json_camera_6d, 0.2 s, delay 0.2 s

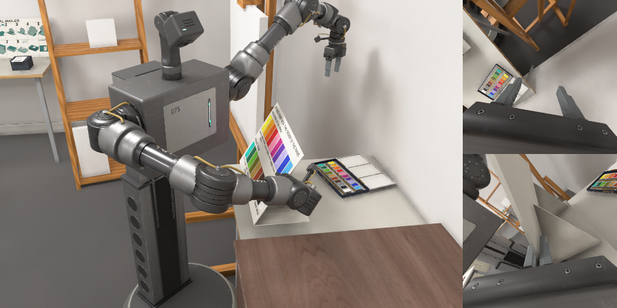R 159 79 1393, -24 -24 94, 87 38 32, 3. L 449 -369 1887, -1 86 52, 66 -38 64, 70. Base. Camera 1798, 0 -86 -51
{"right": {"position": [0.159, 0.079, 1.393], "rotation": [0.435, -0.893, -0.114, 0.867, 0.382, 0.321], "gripper": 0.003}, "left": {"position": [0.449, -0.369, 1.887], "rotation": [-0.749, -0.348, 0.564, 0.663, -0.381, 0.645], "gripper": 0.070}, "base": [0.000, 0.000, 0.000]}

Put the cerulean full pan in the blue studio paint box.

{"right": {"position": [0.164, 0.114, 1.424], "rotation": [0.424, -0.898, -0.118, 0.867, 0.365, 0.339], "gripper": 0.000}, "left": {"position": [0.448, -0.369, 1.886], "rotation": [-0.749, -0.347, 0.564, 0.663, -0.381, 0.645], "gripper": 0.070}, "base": [0.000, 0.000, 0.000]}
